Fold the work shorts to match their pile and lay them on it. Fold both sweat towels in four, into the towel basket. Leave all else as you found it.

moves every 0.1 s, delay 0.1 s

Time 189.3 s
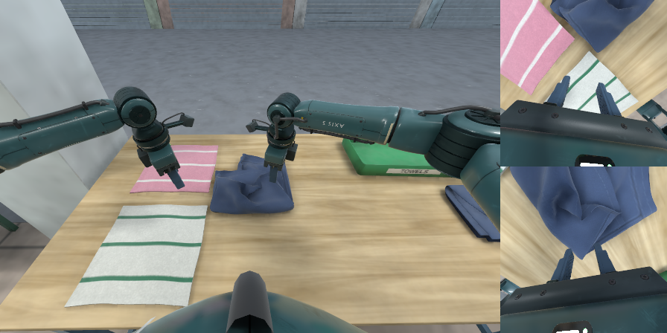C542 R519606357500600509534492594043e578543308 L449597343508599511550505413052e387546289 E500542

R504507494501494500500 L514512504501510504500
R505509492501492499505 L518517504502513505504
R505510491501491499500 L520518504502514505500
R505510492502491499506 L520519505502515505505
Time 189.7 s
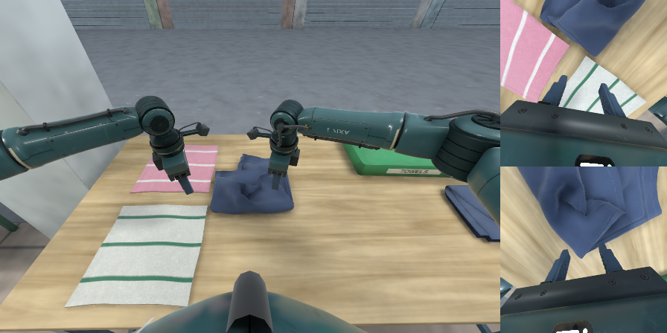C542 R520609354500600510525491596054e581544308 L455603345504599511536509407060e392547293 E500542

R505510492502491500500 L521519505502515505500
R505512492501491500507 L523520504502514505503
R505515491501491499500 L526522504501514504500
R504516492501490498503 L527524503501513502500
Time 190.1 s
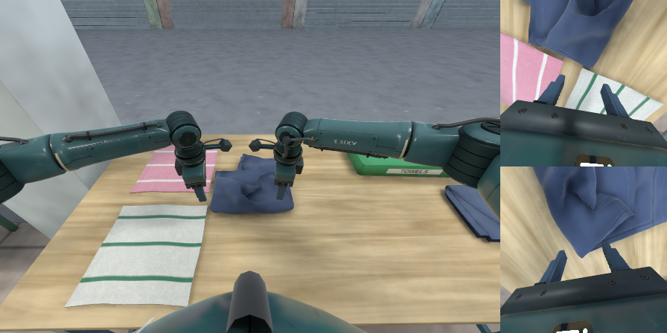C542 R522614351499599512511488599067e585546306 L464612347500599513514513402068e401550299 E500542

R503514494501491499500 L524522502500510501500
R502511495501493499500e504500498 L518515501500507501500
R501506497 L510508501
L503503500501501500503
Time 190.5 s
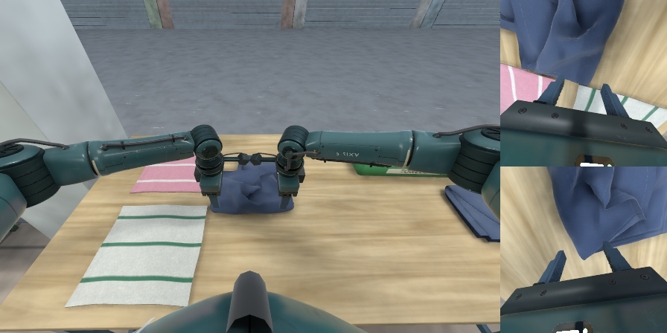C542 R524620348500599514500486599070e587548305 L473620347500599513500513401068e409554303 E500542

hold
R500500500
hold
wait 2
R500503500 L504502501500500500497
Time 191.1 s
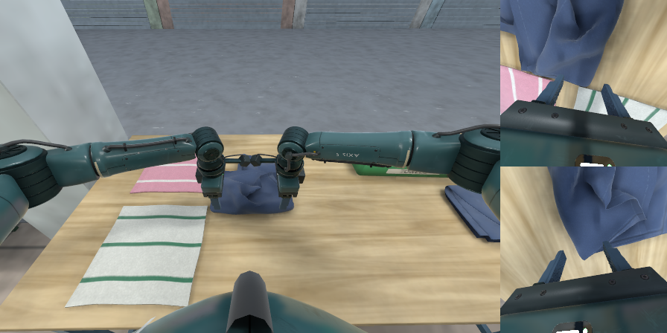C542 R524620348500599514500486599070e587547305 L474620347500599514500514401071e410555303 E500542

R500506501500500500497 L508505502500500500496
R500510502 L511509502
R500512502 L512512502
R500515501 L513515502
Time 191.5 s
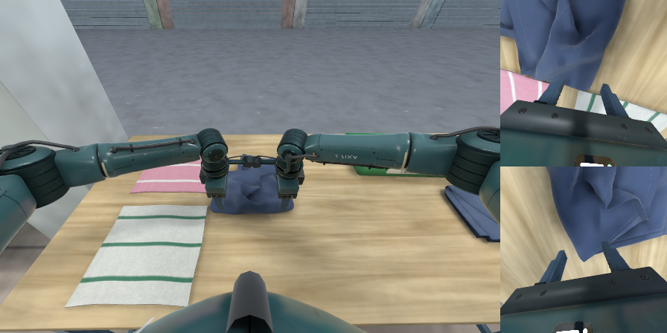C542 R524622349500599514500486599067e586549305 L476622348500599514500514401067e413556304 E500542

R500515501 L511516502
R500514501 L507514501
R500511500 L502511500
R500506500 L500506500
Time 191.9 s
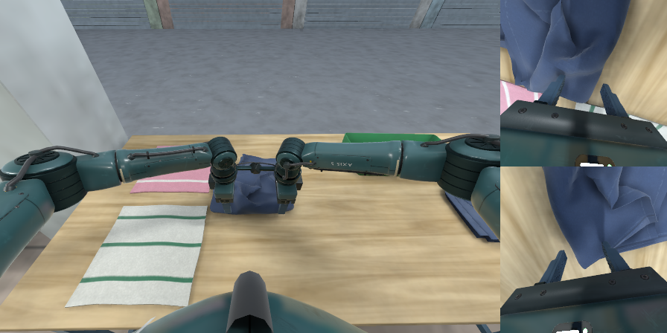C542 R524628349500599514500486599067e585552305 L481628349500599513500513401067e417559305 E500542

Le499496501
hold
L500499500
hold
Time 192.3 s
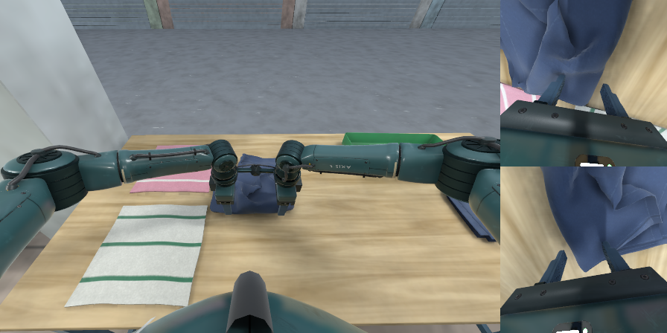C542 R524630349500599514500486599067e585552305 L481629349500599514500514401067e418558305 E500542

hold
R500502500 L500502500
R501504500 L500504500
R500506500 L500506500
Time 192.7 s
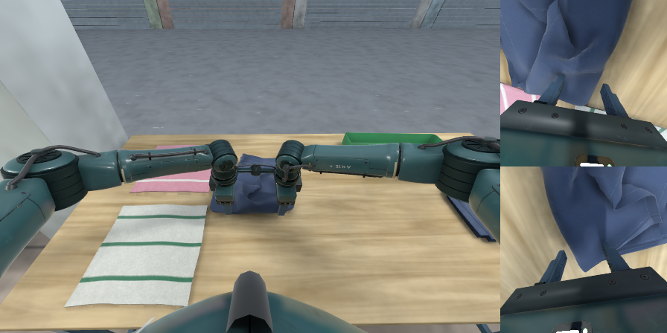C542 R524630349500599514500486599067e585552305 L481630349500599514500514401067e418559305 E500542

R500506500 L500506500
R500506500 L500506500
R500505500 L500505500
R500505500 L500505500
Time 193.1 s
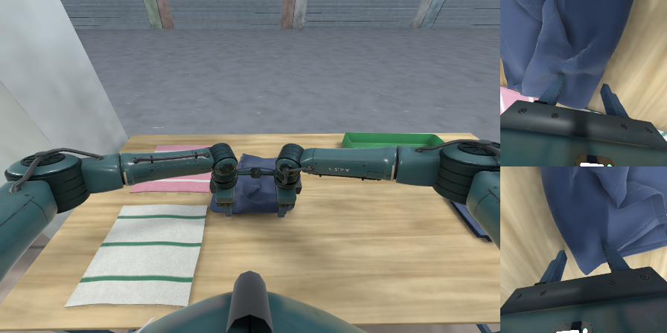C542 R524633349500599514500486599067e585554305 L481632349500599514500514401067e418560305 E500542

R500505500 L500506500500500499500
R500506500 L500506500
R500506500 L500506500
R500506500 L500506500
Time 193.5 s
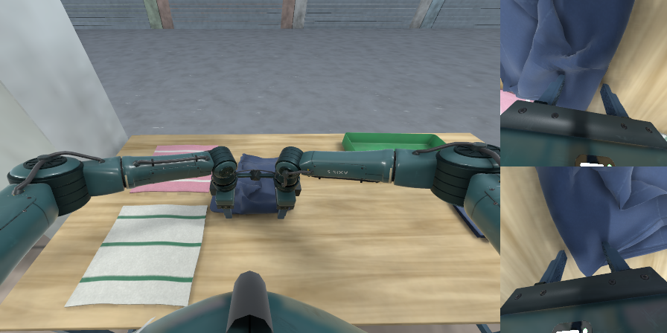C542 R524635349500599514500486599067e584555305 L481635349501599514500514401067e418561305 E500542

R500506500 L500506500
R500506500500500501500 L500506500
R500500500500500500500 L500500500
hold
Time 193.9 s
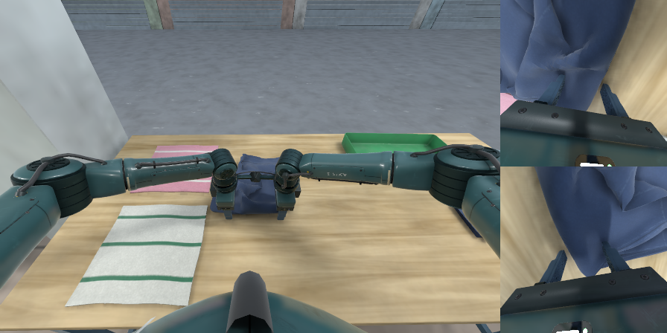C542 R524636350499599514500486599066e584556305 L481636349500599514500514401067e419562305 E500542

hold
hold
hold
hold
R499501502497501501493 L500501502498500501493
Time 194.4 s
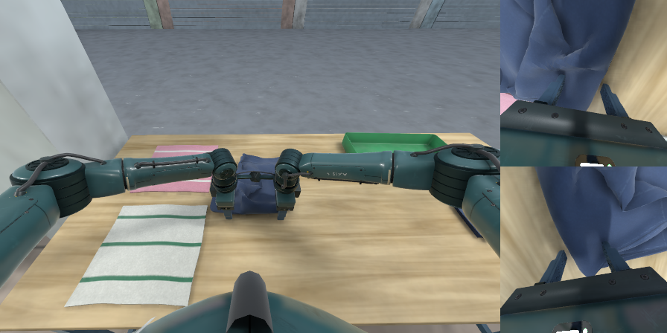C542 R524636349500599514500486599067e584556305 L481636349500599514500514401067e418562305 E500542

R499502503495501501487 L500502504495501501486
R499502504496500500500 L500502504
R500502503498500500491 L500502503498500500490
R500502503 L500502503
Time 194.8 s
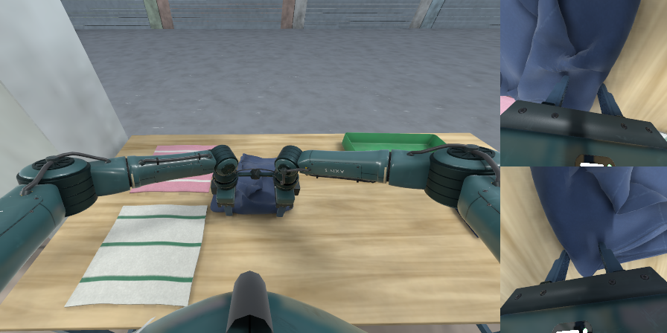C542 R524636350499600510501490600054e582556306 L481636350500600510500510400053e421562305 E500542

R500503502499500500493 L500502503499500500494
R500502503 L500502503
R500503503499499500492 L500502503500500500493
R501503503 L500502503
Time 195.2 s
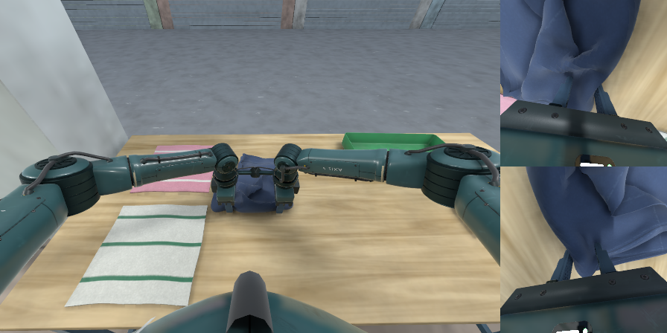C542 R524636352499600509501491600040e581556306 L481636352500600509500509400040e421562306 E500542

R501503503500500500493 L499503504499500500492
R501503504 L499503504
R501503505500500499491 L499503504500500501493
R501503505 L499503504
